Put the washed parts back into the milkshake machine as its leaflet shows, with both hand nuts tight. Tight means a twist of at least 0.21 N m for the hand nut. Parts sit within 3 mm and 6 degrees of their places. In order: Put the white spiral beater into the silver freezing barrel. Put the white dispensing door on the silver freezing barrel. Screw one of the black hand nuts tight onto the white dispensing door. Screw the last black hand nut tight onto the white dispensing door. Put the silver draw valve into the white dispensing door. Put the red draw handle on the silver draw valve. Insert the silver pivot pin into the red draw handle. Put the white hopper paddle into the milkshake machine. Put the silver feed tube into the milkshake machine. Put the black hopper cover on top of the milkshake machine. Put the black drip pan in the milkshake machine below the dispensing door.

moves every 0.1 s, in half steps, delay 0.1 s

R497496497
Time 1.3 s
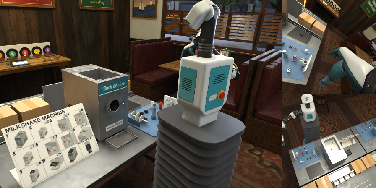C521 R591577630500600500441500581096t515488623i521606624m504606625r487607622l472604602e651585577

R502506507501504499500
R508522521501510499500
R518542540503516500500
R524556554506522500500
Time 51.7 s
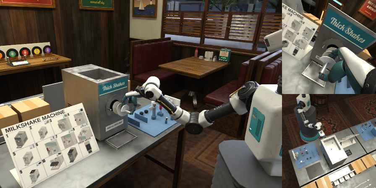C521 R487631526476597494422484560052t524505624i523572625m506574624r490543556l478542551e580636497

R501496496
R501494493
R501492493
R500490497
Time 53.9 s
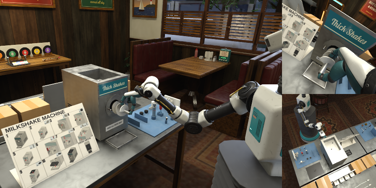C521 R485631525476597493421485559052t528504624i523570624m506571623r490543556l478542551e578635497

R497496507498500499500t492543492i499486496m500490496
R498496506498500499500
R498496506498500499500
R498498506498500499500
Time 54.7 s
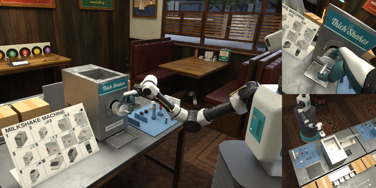C521 R485630525478597489421489560052t527504624i523569624m506571623r490543556l478542551e577633497

Rt490543492i500486496
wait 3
R500496503
hold
R500496503502500501500
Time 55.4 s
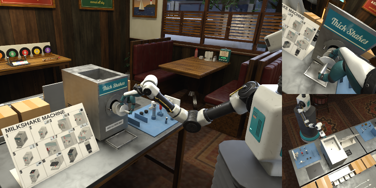C521 R485630525479597489421489560052t526503624i524569624m506572623r490543556l478542551e577633497

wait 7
R500496500
hold
R499496502
R499496502502500501500
R499496502500502500500
R499496502500504500500
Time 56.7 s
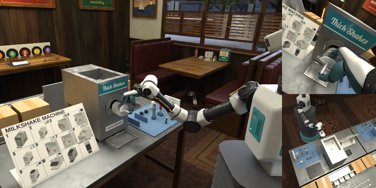C521 R485631525479597489421490561052t525504624i524570625m506572623r490543556l478542551e577633497

R501496498502500501500
hold
hold
hold
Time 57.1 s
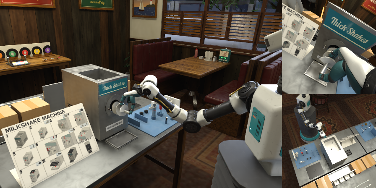C521 R485631525479597489422490562052t524504624i524570625m505572623r490543556l478542551e577633496

hold
hold
R502494501504496501500
R503494500507494501500t494542492i498485496m500489497
R504494501510492500500
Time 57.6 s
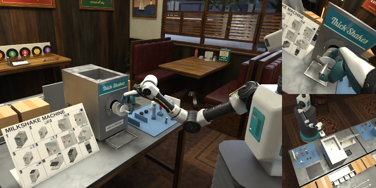C521 R485631525480597490421490560052t524504624i524570625m505573623r490543556l478542551e577634496

R504494501510492500500
R504494501511490499500
R504494501511490499500
R504494501512490502500
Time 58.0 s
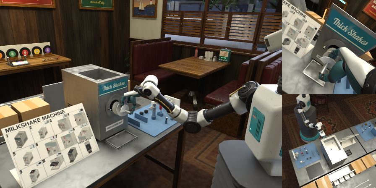C521 R486631525482598495418488556052t524504624i523571625m505573623r490543556l478542551e577634496

R504494501512492502500
R502494501512492502500
R502492501513490500500
R502492501512490502500
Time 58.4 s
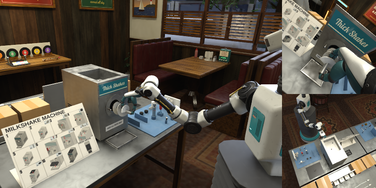C521 R487631526483599500415486551052t525504624i523571625m505573624r490543556l478542551e578635496

R503492503512490502500
R499492504
R495492506507496503500
R490490510
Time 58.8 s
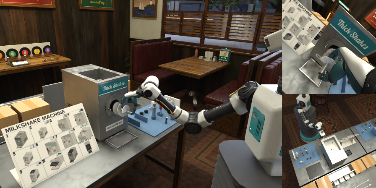C521 R487631526484599503413485548052t526504624i523570625m505572624r490543556l478542551e578635496

R487492513
R487492516
R488494518t488544492m500492497
R503498500502500501500t491544493i499488496m500494498
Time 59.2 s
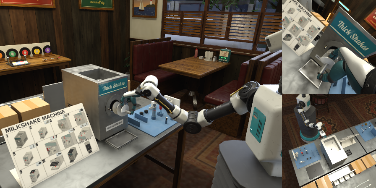C521 R486630526484599502413484547051t530502624i523568625m505569623r490543556l478542551e576634496

R504500498
hold
Rt492541493i499485496m500491497
hold
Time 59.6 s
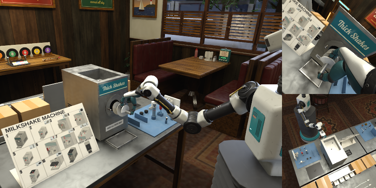C521 R486631526484599502414485548051t528504624i522570625m505571623r490543556l478542551e577634496

hold
R499496504
hold
R500496503
R503496503
hold
R501496498
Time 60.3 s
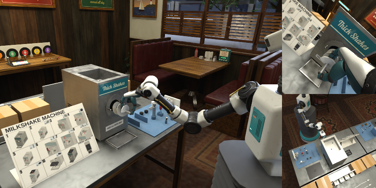C521 R487631526484599502414485548051t528504624i522570625m505571623r490543556l478542551e577635496

R501494496t493541493
hold
R503492497
R503490497
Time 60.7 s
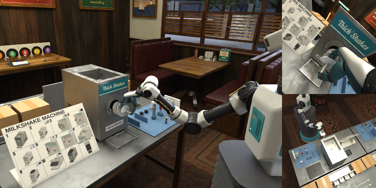C521 R487631525484599503414485548051t527505624i522571625m505572623r490543556l478542551e577635495

R504490495t495540493m501490497
R505490497
R503492497
R501494498t495538493i499483495m500488496
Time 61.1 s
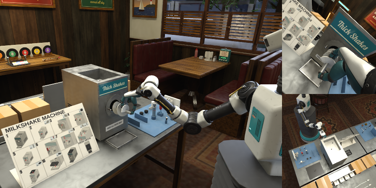C521 R487630525484599503414484548052t527506624i522572625m506573624r490543556l478542551e577635495

R498494499
hold
R500496500t496539493
hold
R502496501
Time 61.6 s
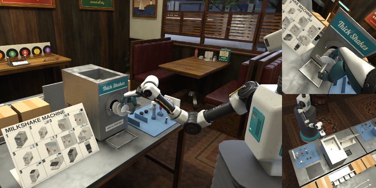C521 R487631525484599503413484548051t528506624i522572625m506573624r490543556l478542551e577635495

R502496504
hold
R502496501t497539493
R504498501
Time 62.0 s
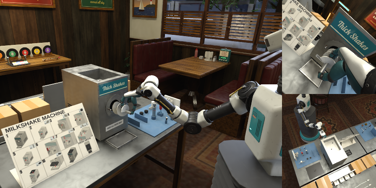C521 R487631525484599503413484547051t528506624i522571625m506573623r490543556l478542551e577635496

R506500502
hold
R505498497
R502496494
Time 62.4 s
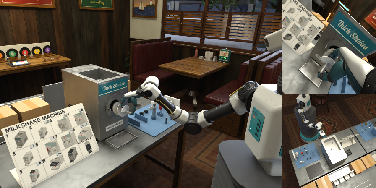C521 R487631526483599503413484547051t529506624i523572625m506573623r490543556l478542551e578635496

R500496497
R498494499
R500494500
hold
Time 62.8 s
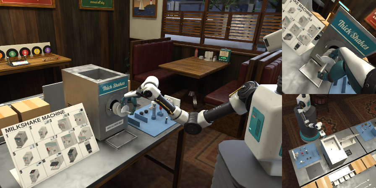C521 R487631525484599503413484548051t529506624i523572625m506573624r490543556l478542551e578635496

R500492500
R502494501
R502494501
R499496502
R499494502
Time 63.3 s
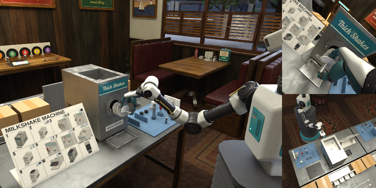C521 R487631526484599502413484547051t530506624i523572625m506573624r490543556l478542551e578635496

R502494501
R504496498
hold
R501496496
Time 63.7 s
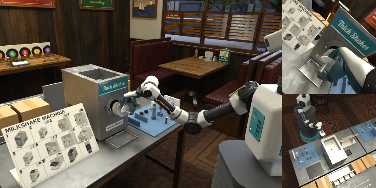C521 R487631525484599503413484548051t530506624i523572625m506573624r490543556l478542551e578635496

R501494493
R499492494
hold
R500492500
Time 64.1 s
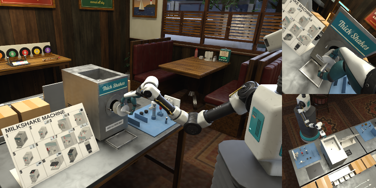C521 R486631525484599503414484548048t530508624i522571625m506572623r490543556l478542551e577635495

R500494500
hold
R498496499
R500496500
hold
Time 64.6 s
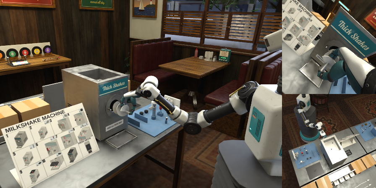C521 R486631525484599503413484548048t531508624i522571625m506572623r490543556l478542551e577635495

R502494501
R503494500t493535493
R504492498
hold
hold
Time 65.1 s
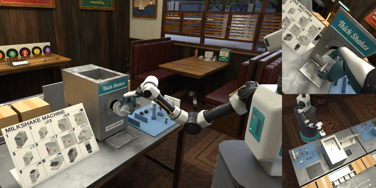C521 R486631525484599503413484548048t531509624i522571625m506572623r490543556l478542551e577635495

R504492495
R503490497
R500490497
R498492499
R498494499
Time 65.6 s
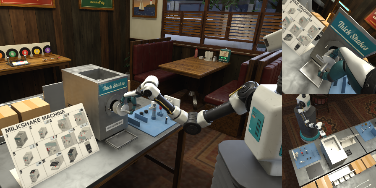C521 R486630525484599503413484548048t530509624i522571625m506572623r490543556l478542551e577635495

hold
R500496500t492535494i500483495m499488496
R502496501
R500496503
hold
R503496500
R506494499
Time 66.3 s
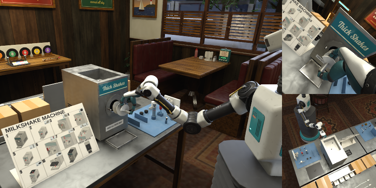C521 R486630525484599502413485548048t530508624i523571625m505571623r490543556l478542551e577634495

R504494501
R502494501
R499494502
R497494503
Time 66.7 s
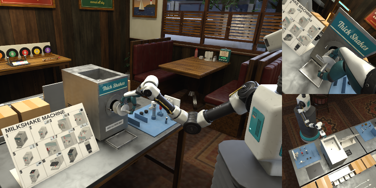C521 R486630525484599502413485548048t530508624i523571625m505572623r490543556l478542551e577635495

hold
R505496504
R504496501
R502496501
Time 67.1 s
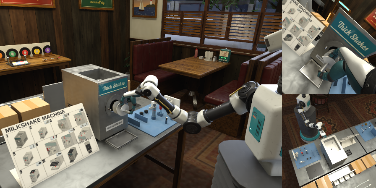C521 R486630525484599502413485548048t530508624i523570625m505571623r490543556l478542551e577634496

R499494502
R497494503
hold
R502496504
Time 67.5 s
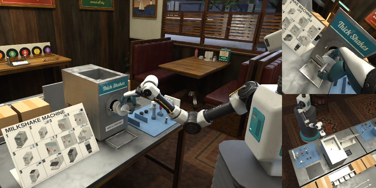C521 R486630525484599502413485548048t530507624i523570625m505571623r490543556l478542551e576634495

R506496505
R505496504
R502496501
R499496502
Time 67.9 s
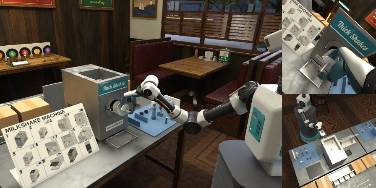C521 R487630525484599502413485548048t530507624i523570625m505571623r490543556l478542551e577634496

Rt491537493i499485496m500490496
hold
R503496503
R506498505
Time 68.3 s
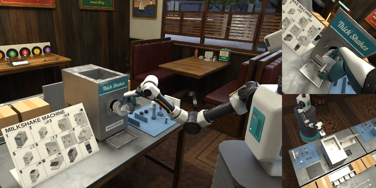C521 R486630525484599502413485548048t530508624i522570625m505571623r490543556l478542551e577634495

R508500506
R509500505
R506500502
R503500503
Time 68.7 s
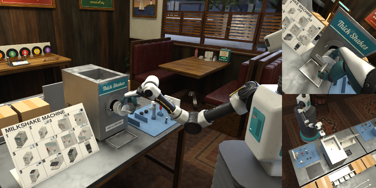C521 R487631526483599502413484547048t528508624i522570625m505572623r490543556l478542551e578635496

R503502500
hold
R501500498
R501498496t495536493
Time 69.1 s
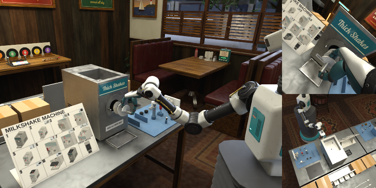C521 R488632526483599503413484547048t527508624i522570625m505572623r490543556l478542551e579636496

hold
R502496494
R502494491
R499494492
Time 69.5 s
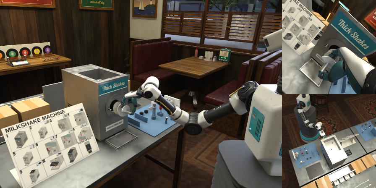C521 R487632525484599503414484548048t527508624i522571625m505573623r490543556l478542551e578636495

R498492496
Rt497535493m500487496
R500494500
R499494502
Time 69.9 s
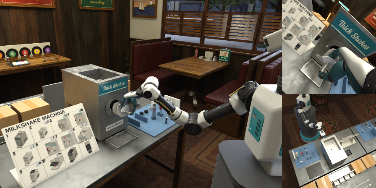C521 R487632525484599503413484548048t527508624i522571625m505573623r490543556l478542551e578636495

R499494502
hold
R503496503
R502494504
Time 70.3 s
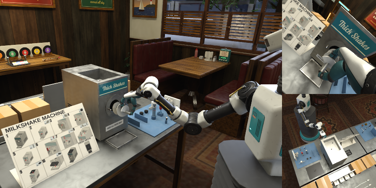C521 R487632525484599503413484547048t529508624i522571625m505572623r490543556l478542551e578635495

hold
R503496503
R503498500
R501496498
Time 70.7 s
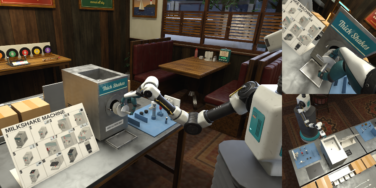C521 R487632525484599502413484547048t529508624i522571625m505572623r490543556l478542551e578635495

R503494497
R504490495
R502490494
R498490496t496535494m500488496
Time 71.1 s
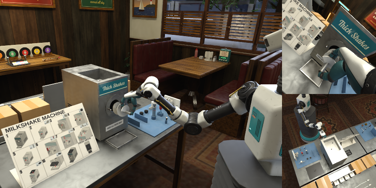C521 R487631525484599503413484548048t529508624i522571625m505572623r490543556l478542551e578635495

hold
R498494499
hold
hold
R500494500
